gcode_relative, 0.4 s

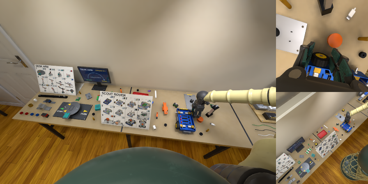R 547 -609 826, -4 -13 -99, -95 30 0, 54. Base. Camera 128 -16 1674, 66 -12 -74, -18 -98 0

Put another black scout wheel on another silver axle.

G91 G1 X1.4 Y2.4 Z0.9 A0.0 B0.0 C0.0 S44.8
